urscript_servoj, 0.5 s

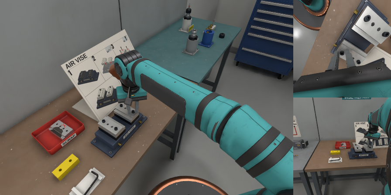R joints 32 -20 117 0 83 27, 394 -211 967, 0 0 -100, 86 51 0, 21. Camera 165 256 1525, 25 -69 -68, -94 -34 0
servoj([0.5640, -0.3414, 2.0391, -0.0039, 1.4441, 0.4729])
rq_move(207)

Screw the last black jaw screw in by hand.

servoj([0.5647, -0.3404, 2.0387, -0.0029, 1.4463, -0.7542])
